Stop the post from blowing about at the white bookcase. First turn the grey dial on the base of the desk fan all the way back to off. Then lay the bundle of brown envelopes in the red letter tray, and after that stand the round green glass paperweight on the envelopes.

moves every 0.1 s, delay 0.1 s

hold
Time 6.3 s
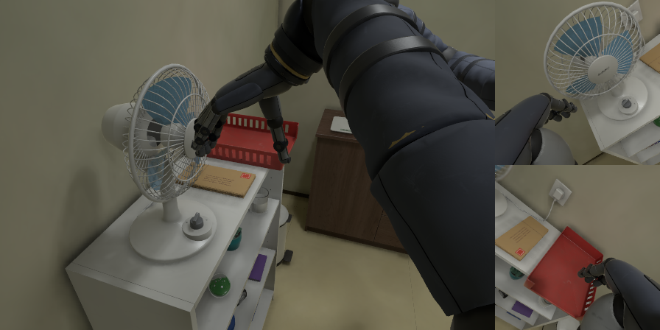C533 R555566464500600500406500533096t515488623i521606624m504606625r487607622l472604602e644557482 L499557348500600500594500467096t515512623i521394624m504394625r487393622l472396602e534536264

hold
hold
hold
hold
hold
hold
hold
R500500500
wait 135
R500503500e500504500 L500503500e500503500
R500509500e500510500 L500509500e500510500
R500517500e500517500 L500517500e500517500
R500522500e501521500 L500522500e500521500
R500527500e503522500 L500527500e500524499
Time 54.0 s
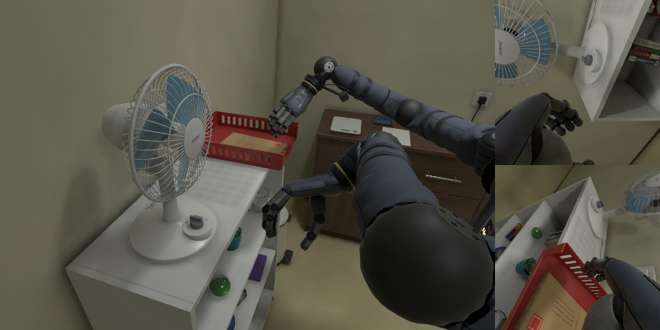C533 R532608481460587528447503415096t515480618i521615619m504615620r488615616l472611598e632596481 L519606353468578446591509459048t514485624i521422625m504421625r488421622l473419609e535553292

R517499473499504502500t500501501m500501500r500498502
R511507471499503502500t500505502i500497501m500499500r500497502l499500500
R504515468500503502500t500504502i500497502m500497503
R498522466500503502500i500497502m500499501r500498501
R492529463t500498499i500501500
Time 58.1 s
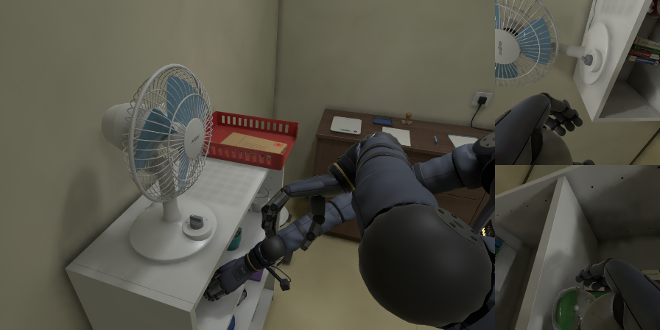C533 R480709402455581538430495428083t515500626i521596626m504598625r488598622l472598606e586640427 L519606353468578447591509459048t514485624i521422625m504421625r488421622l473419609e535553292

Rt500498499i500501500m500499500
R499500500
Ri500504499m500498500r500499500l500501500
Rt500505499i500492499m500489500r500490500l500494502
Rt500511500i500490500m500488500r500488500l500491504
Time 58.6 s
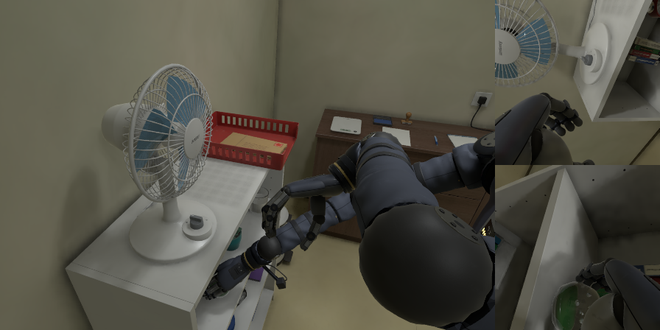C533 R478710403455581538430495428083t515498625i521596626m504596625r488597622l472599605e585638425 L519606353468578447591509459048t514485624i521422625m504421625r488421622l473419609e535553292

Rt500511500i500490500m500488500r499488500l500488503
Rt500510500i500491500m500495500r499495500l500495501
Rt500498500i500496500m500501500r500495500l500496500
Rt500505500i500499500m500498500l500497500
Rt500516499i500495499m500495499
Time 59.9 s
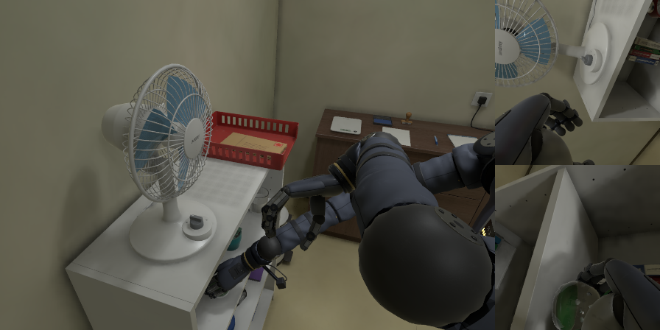C533 R478710403455581538430495428060t516510624i521584625m504584625r488578622l473580610e585639425 L519606353468578447591509459048t514485624i521422625m504421625r488421622l473419609e535553292

R500499499
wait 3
R504491499
R510482500
R521473506
R533468512
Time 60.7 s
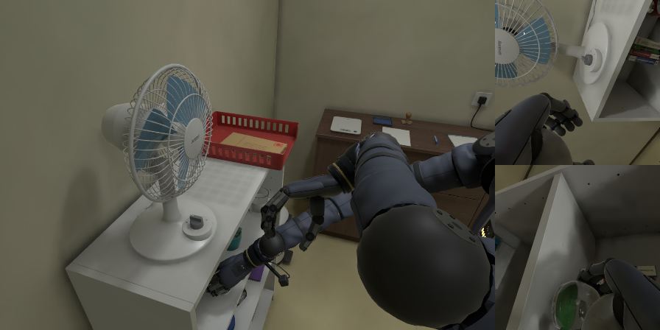C533 R481706403455581538430495428060t516510624i521584625m504585625r488578622l473580610e587639429 L518606353468578447591509459048t514485624i521422625m504421625r488421622l473419609e535553292

R540466517
R541467518
R541468519
R541467518
R542467518t499526496i499485499m501488498
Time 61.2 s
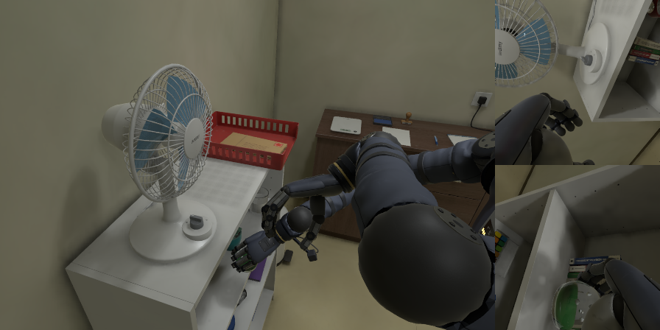C533 R502689412455581538431495428060t516510624i521584625m504584625r488578622l473580610e604638452 L519606353468578447591509459048t514485624i521422625m504421625r488421622l473419609e535553292

R541467519e532481532
R539467521e532477530
R537466522500501500500e532475528
R534464523
R532463524
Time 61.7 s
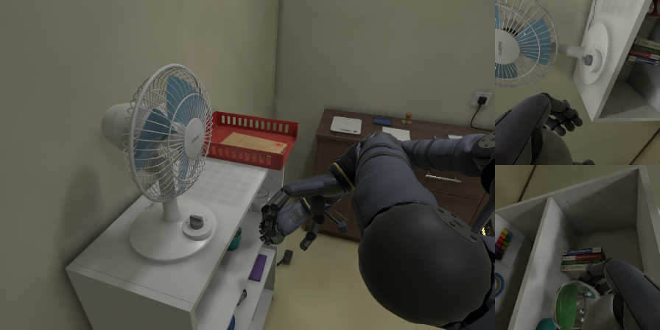C533 R523671423455581538430494429060t516510624i521584625m504585625r488578622l473580610e623628469 L519606353468578447591509459048t514485624i521422625m504421625r488421622l473419609e535553292

R529462526
R528462528
R525460530
R523459531
R521458532
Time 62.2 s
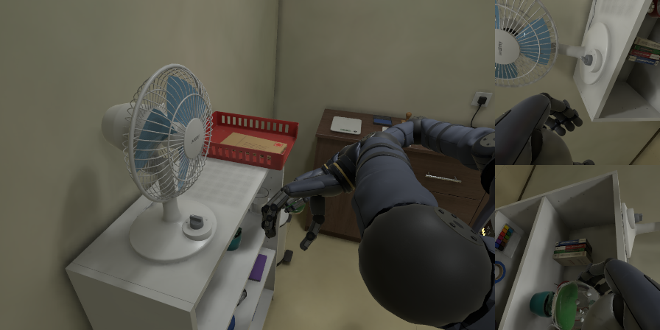C533 R538651438455581538430494429060t516510624i521584625m504585625r488578622l473580610e641611479 L519606353468578446591509459048t514485624i521422625m504421625r488421622l473419609e535553292

R520458532
R520458532
R521459532
R518460531
R514463531
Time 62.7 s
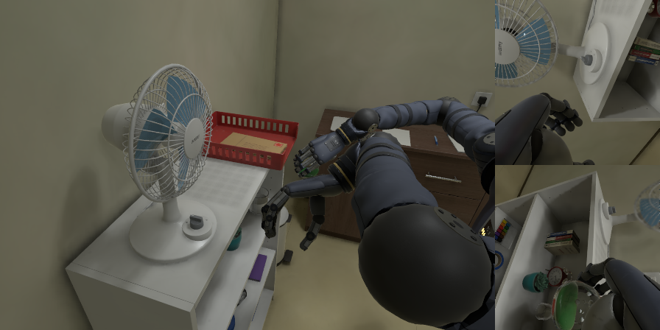C533 R549630455455581538430495429060t516510624i521584625m504585625r488578622l473580610e659595481 L519606353468578446591509459048t514485624i521422625m504421625r488421622l473419609e535553292

R507468530
R499473529
R489480528
R481486526
R472491525
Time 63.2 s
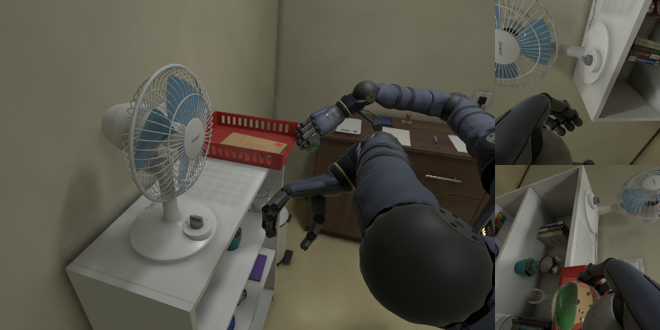C533 R548617470455581538430494429060t516510624i521584625m504585625r488578622l473580610e663592480 L519606353468578447591509459048t514485624i521422625m504421625r488421622l473419609e535553292

R465496524
R458502522e456511502
R453505521e452508500
R451506521
R451506521
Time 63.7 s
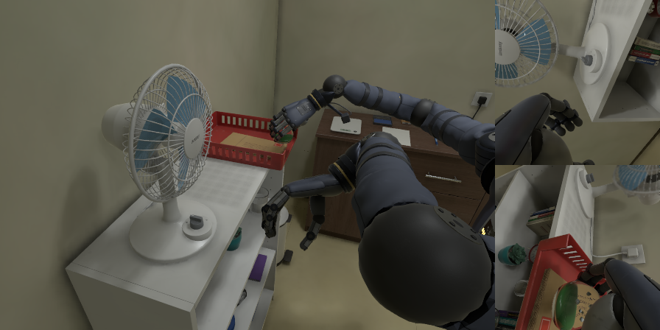C533 R527617483455581537430494429060t516510624i521584625m504585625r488578622l473580610e643597482 L519606353468578446591509459048t514485624i521422625m504421625r488421622l473419609e535553292

R454506520
R459507518
R470508513
R483510507
R494509503
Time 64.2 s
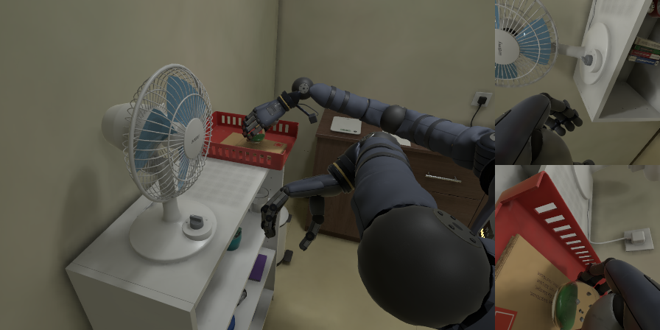C533 R506622493455581537430494429060t516510624i521584625m504585625r488578622l473580610e618601477 L519606353468578446591509459048t514485624i521422625m504421625r488421622l473419609e536553292

R499506500
R501502499
hold
hold
R500499499t499520498i499489499m501491499
Rt500507500i499496500m500497500
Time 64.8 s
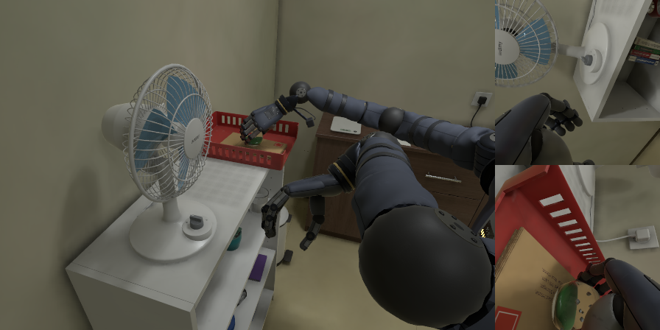C533 R505625493455581538430494429060t516510624i521584625m504585625r488578622l473580610e617602476 L519606353468578446591509459048t514485624i521422625m504421625r488421622l473419609e536553292

R501499499t500499500i500501500m500501500r500501500l500501500
Rt500498500i500502500m500502500r500503500l500503500
Rt499498500i500503500m500503500r500504500l500504500
Rt499497500i500504500m500504500r500505500l500504500
Rt499488500i500512500m500511500r500517500l500514497
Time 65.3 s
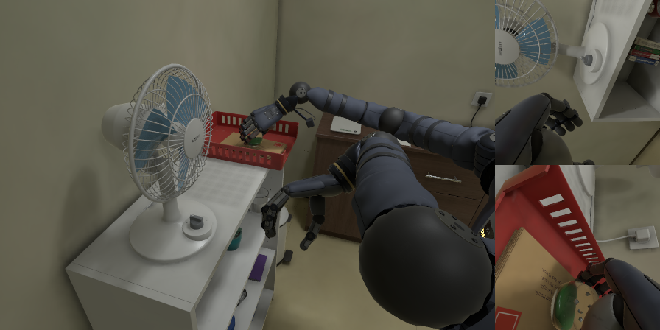C533 R505625493455581538430494429066t516506625i521587625m504587625r488580622l473582610e617602476 L519606353468578447591509459048t514485624i521422625m504421625r488421622l473419609e536553292

Ri500509500m500509500l500513496
Rt500494500
Rl500503499
R501500500m500501500r500502500l499504498
R504496497
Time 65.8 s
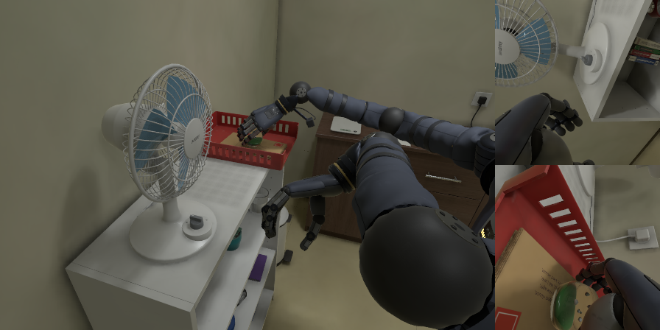C533 R505625493455581538430494429087t515496625i522597626m504597626r488597622l473594607e617602476 L519606353468578447591509459048t514485624i521422625m504421625r488421622l473419609e535553292

R508491493t500498500i499502500m500503500r500503500l499505498
R515483487
R523478482t500497500i500503500m500503500r500503500l500505498
R530476480
R535477481e534488509
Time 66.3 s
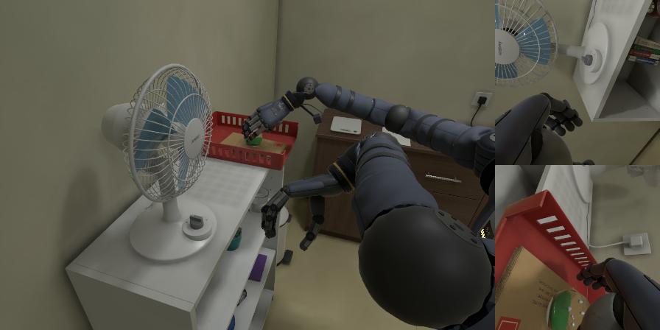C533 R511619488455581538430495429092t515494625i521600626m504600626r488601622l472600605e623600478 L519606353468578446591509459048t514485624i521422625m504421625r488421622l473419609e535553292

R540478482
R544480482
R543484484
R537486487
R526490491
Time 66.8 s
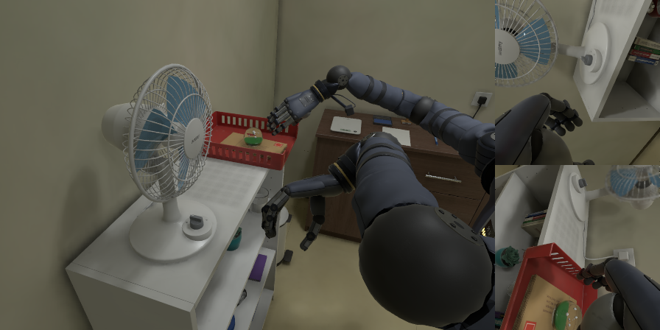C533 R532607478454580539430495429094t515493624i521601626m504601626r488602622l472601604e643595482 L519606353468578447591509459048t514485624i521422625m504421625r488421622l473419609e535553292

R516493494
hold
hold
R500500500
hold
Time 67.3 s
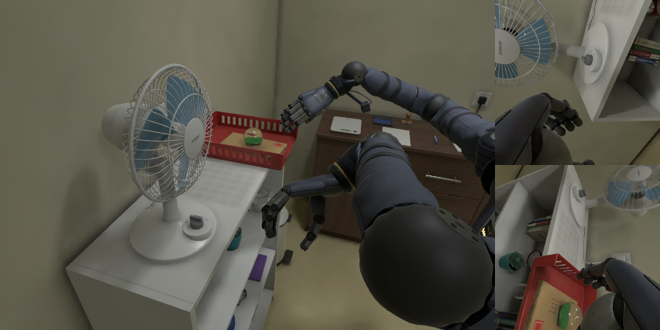C533 R540604475455581538430495429094t515493624i521601626m504601626r488602622l472601604e651593482 L519606353468578447591509459048t514485624i521422625m504421625r488421622l473419609e535553292

hold
hold
hold
hold
hold
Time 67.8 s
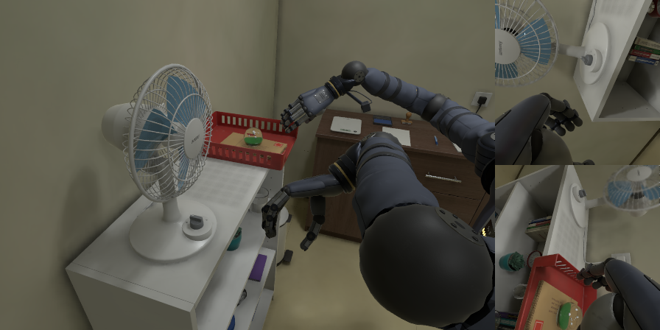C533 R541604475455581538430495429094t515493624i521601626m504601626r488602622l472601604e651593482 L519606353468578447591509459048t514485624i521422625m504421625r488421622l473419609e535553292

hold
hold
hold
hold
hold
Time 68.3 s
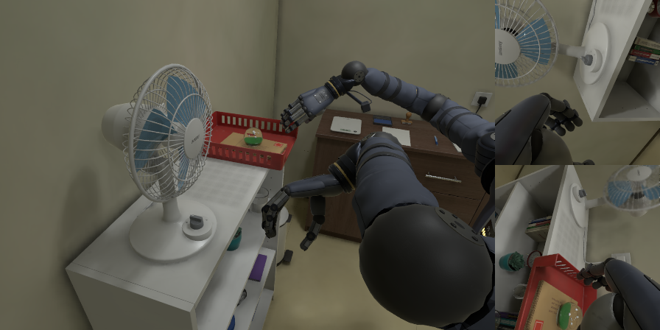C533 R540604475455581538430495429094t515493624i521601626m504601626r488602622l472601604e651593482 L519606353468578447591509459048t514485624i521422625m504421625r488421622l473419609e535553292

done
